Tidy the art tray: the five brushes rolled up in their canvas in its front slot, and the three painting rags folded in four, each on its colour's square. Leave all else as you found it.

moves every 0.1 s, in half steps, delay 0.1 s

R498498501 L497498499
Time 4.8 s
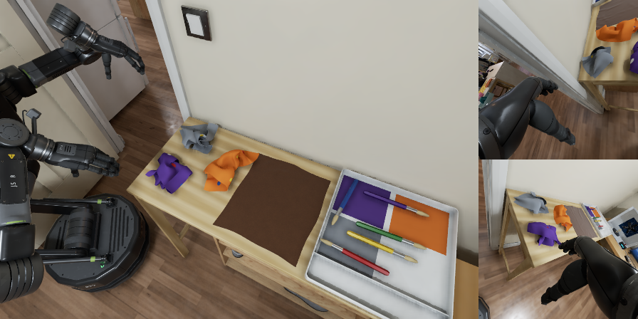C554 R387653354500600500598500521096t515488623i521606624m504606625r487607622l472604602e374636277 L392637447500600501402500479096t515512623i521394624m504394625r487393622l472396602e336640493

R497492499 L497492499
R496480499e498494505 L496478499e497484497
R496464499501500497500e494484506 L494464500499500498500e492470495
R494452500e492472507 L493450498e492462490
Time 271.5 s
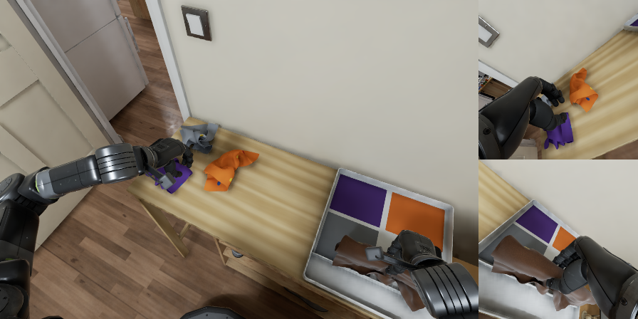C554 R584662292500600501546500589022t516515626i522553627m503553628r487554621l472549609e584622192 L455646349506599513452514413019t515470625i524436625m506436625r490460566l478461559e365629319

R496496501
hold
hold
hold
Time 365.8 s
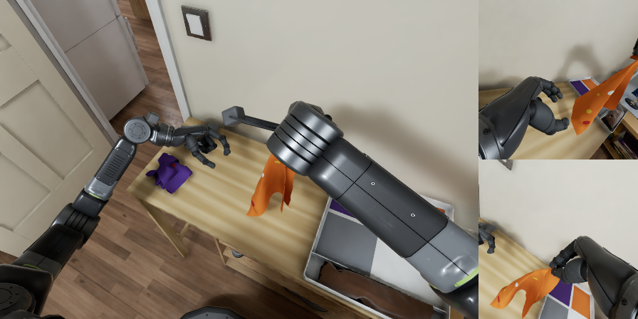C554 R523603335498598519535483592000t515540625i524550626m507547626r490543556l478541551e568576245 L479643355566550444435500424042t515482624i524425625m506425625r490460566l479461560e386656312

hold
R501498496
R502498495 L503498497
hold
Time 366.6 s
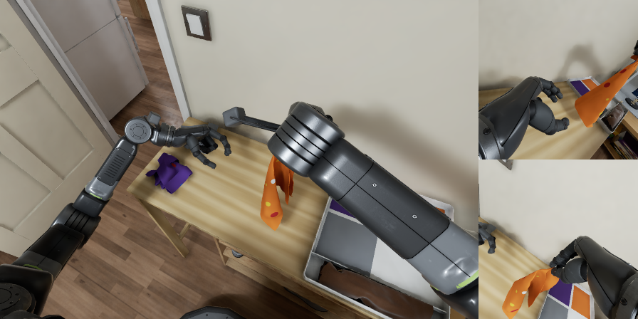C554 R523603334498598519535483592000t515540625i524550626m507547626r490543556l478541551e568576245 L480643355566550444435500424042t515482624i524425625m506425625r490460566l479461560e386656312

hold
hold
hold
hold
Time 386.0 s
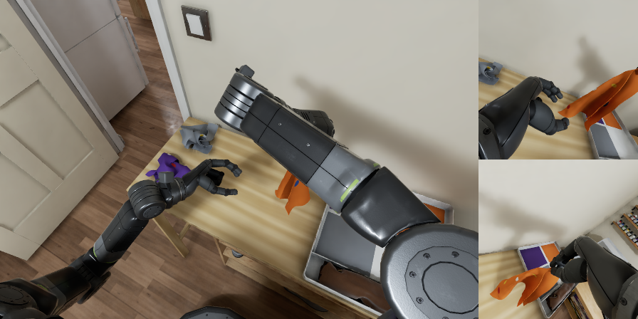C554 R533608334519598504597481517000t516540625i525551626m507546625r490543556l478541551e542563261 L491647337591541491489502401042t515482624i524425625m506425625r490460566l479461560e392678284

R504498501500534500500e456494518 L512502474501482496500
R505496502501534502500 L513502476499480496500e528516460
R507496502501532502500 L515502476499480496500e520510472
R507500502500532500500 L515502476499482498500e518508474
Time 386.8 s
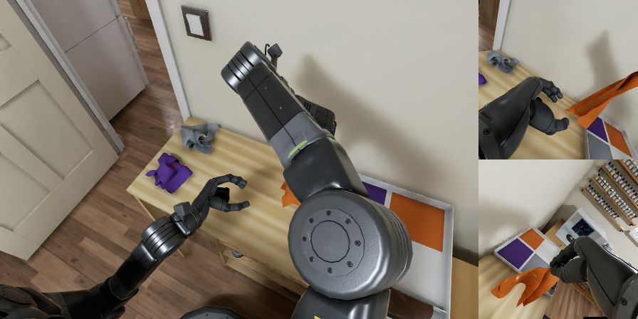C554 R535608335517598494593482468000t516541625i525551626m507546625r490543556l478541551e524565270 L496648328592536516517500401042t515482624i524425625m506425625r490460566l479461560e404684267

R504498499500520500500e454510514 L508498482501488497500e515502482
R502498499502514499500e465510510 L506498487499492498500e505500492
R502498499502508499500 L504500492
hold
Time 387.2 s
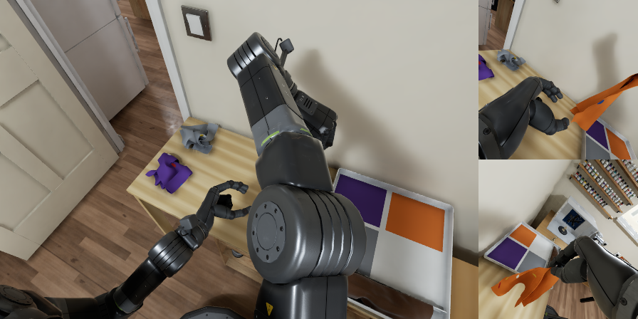C554 R536608336516598492587482454000t516541625i525551626m507546625r490543556l478541551e514566273 L498648325590535525527500404042t515482624i524425625m506425625r490460566l479461560e407684263

R501498497
hold
hold
hold
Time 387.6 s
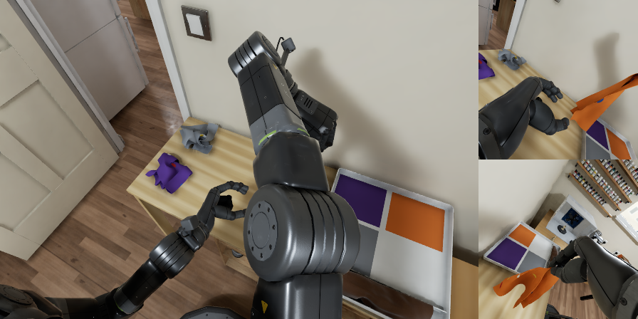C554 R536608336516598492586482452000t516541625i525551626m507546625r490543556l478541551e514567273 L498648325590535525527500404042t515482624i524425625m506425625r490460566l479461560e407684263

hold
hold
hold
hold
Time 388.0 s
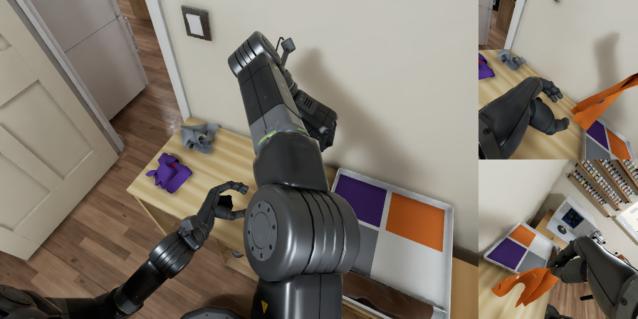C554 R536608336516598492586482453000t516541625i525551626m507546625r490543556l478541551e514567273 L498648325590535525527500404042t515482624i524425625m506425625r490460566l479461560e407684263

hold
hold
hold
hold
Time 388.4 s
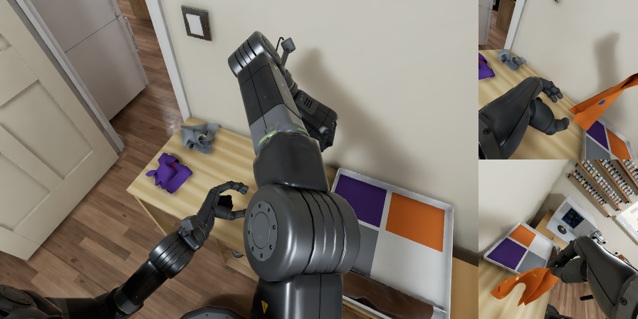C554 R536608336516598492586482453000t516541625i525551626m507546625r490543556l478541551e514567273 L498648325590535525527500404042t515482624i524425625m506425625r490460566l479461560e407684263

hold
hold
hold
hold
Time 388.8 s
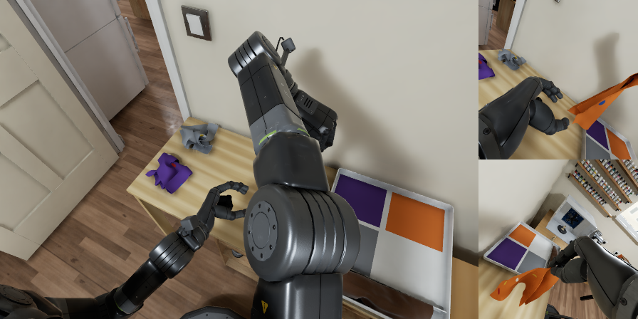C554 R536608336516598492586482453000t516541625i525551626m507546625r490543556l478541551e514567273 L498648325590535525527500404042t515482624i524425625m506425625r490460566l479461560e407684263

hold
L505498507500508500500t500497500i500503500m500502500e482494534
L511498517500516500500t500495500i500505500m500508500e470490560
L515498529501524497500t500495500i500505500m500504500
L519500534501530497500t500495500i500505500m500505500
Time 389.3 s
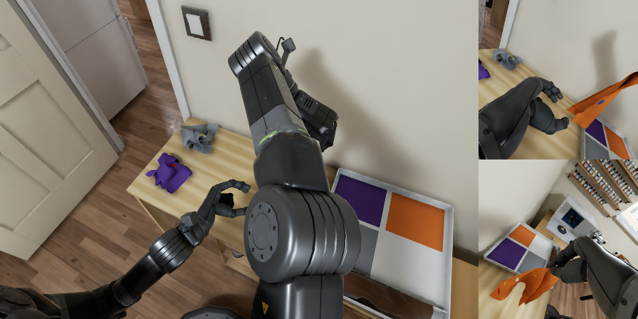C554 R536608335516598492586482453000t516541625i525551626m507546625r490543556l478541551e514567273 L499648327592535520521500402037t515479625i524427625m506427625r490460566l479461560e404683269

L519498536500532500500t500496500i500505500m500504500
L519496536499534498500t500496500
L519496534499534498500t500496499m500502500l500500499
L517498534501534497500t500498500m500501500
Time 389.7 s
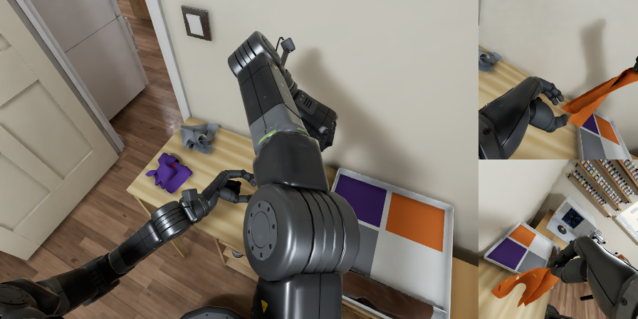C554 R536608336516598492586482453000t516541625i525551626m507546625r490543556l478541551e514567273 L503649334594533498498500400026t515474625i524433625m506433625r490460566l479461560e396677286

L519496536501534497500t500497499i500502499m500502499
L520496533499532498500t500492498i499504499m500504499r500499498l500500498
L527500528500530500500t499500500i500500501m500500501r500500501l500500501
L535504521502526499500t500502501i500499501m500499501r500500501l500500501
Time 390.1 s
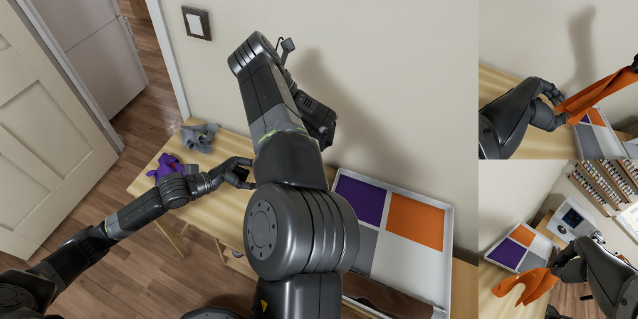C554 R536608336516598492586482453000t516541625i525551626m507546625r490543556l478541551e514567273 L507648341591532475474500404019t515470624i524436625m506436624r490460565l479461559e390666303

L539506509502520499500
L544510497500514500500m500499500e527478527
L544512486500508500500t500501500e533492514
L542512481500506500500
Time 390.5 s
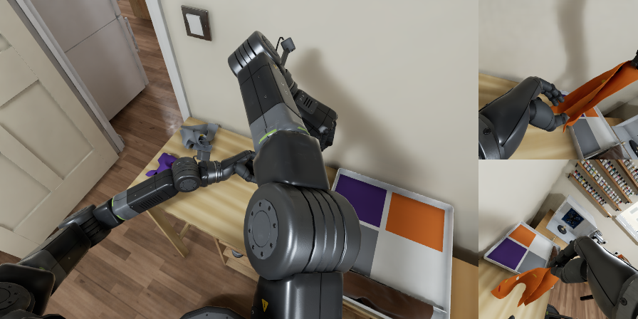C554 R536608336516598492586482453000t516541625i525551626m507546625r490543556l478541551e514566273 L515650343587531461459500409022t515472624i524435626m506435625r490460566l478461560e393658312

L539512478
L536510481
L528508483
L519506489
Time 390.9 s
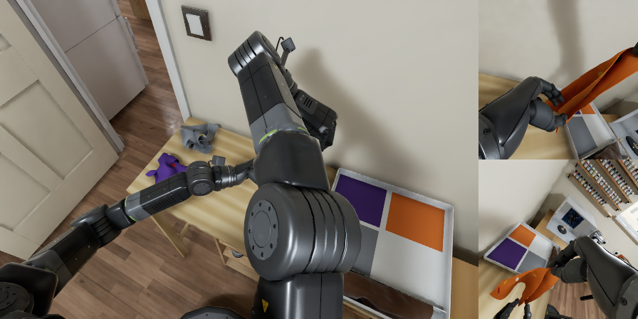C554 R536608336516598492586482453000t516541625i525551626m507546625r490543556l478541551e514566273 L524653339585531458456500410023t515472624i524435626m506434625r490460566l478461560e400659312

L510502492
hold
hold
hold
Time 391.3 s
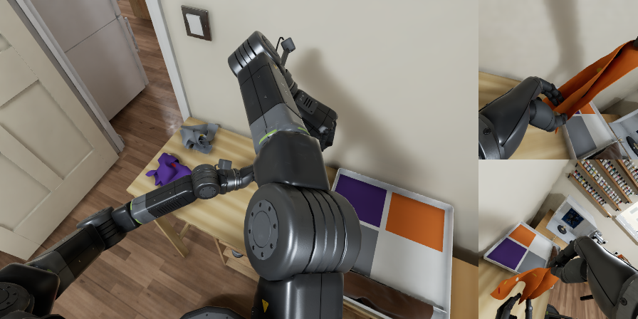C554 R536608336516598492586482453000t516541625i525551626m507546625r490543556l478541551e514566273 L526654338585531458456500410023t515472624i524435626m506434625r490460566l478461560e402660311

hold
hold
hold
hold
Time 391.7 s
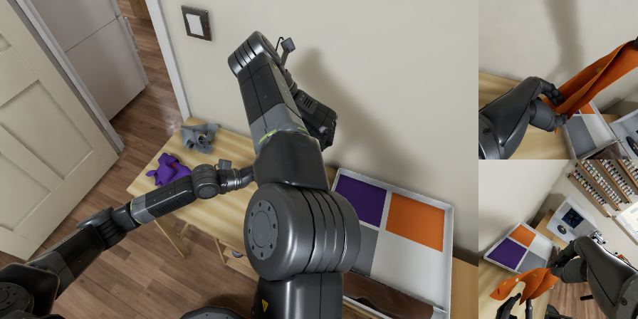C554 R536608336516598492586482453000t516541625i525551626m507546625r490543556l478541551e514566273 L526654338585531459456500410023t515472624i524435626m506434625r490460566l478461560e402660311

hold
hold
hold
Lt500497500i500504500m500504500
Lt500495500i500506500m500505500
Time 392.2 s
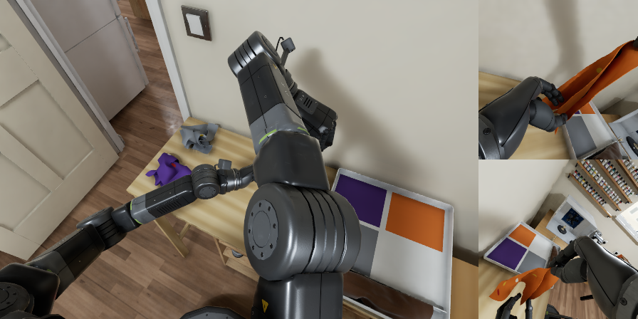C554 R536608336516598492586482453000t516541625i525551626m507546625r490543556l478541551e514566273 L526654338585531459456500410023t515472624i524435626m506434625r490460566l478461560e402660311

Lt500495500i500506500m500505500
Lt500496500i500506500m500505500
Lt500496500i500506500m500505500
Lt500496500i500506500m500505500
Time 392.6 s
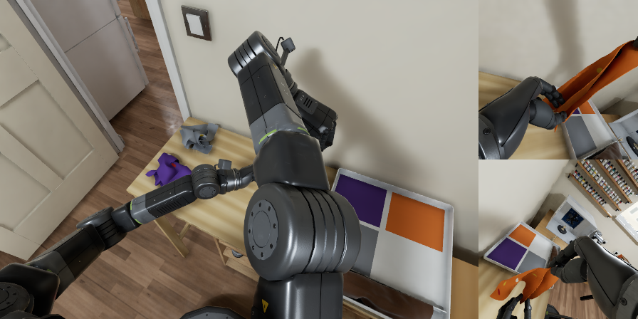C554 R536608336516598492586482453000t516541625i525551626m507546625r490543556l478541551e514566273 L526654338585531459456500410011t515467624i524441626m506440625r490460566l478461560e402660311

Lt500496500i500507500m500506500
Lt500496500i500507499m500506500
Lt500495500i500507499m500506500
Lt500495500m500506500
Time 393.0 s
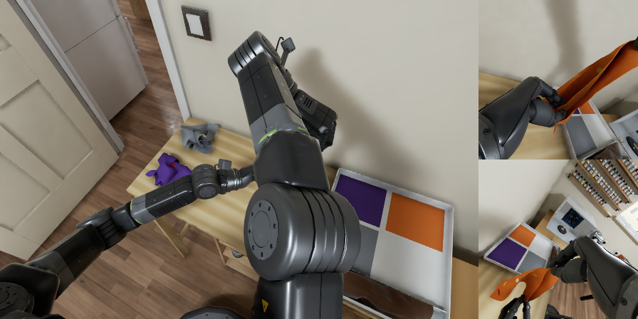C554 R536608336516598492586482453000t516541625i525551626m507546625r490543556l478541551e514566273 L526654338585531459456500410000t515463624i524449626m506447626r490460566l478461560e402660311

Lt500494500m500505500
Li499503499m500502499
Lt501490497i498504498m499504497r500500499l501500499
Lt501486495i497506498m499507496r500500497l501500497
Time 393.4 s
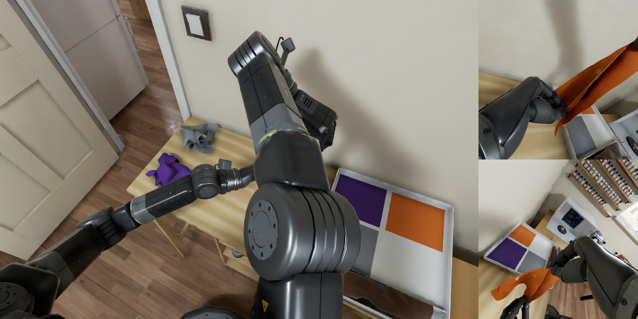C554 R536608336516598492586482453000t516541625i525551626m507546625r490543556l478541551e514566273 L526654338585531459456500410000t515462626i525451625m507450627r490460566l478461560e402660311

Lt501484494i497508497m499509496
Lr500500497
Rm499496497 Lr500500497l501500497
hold
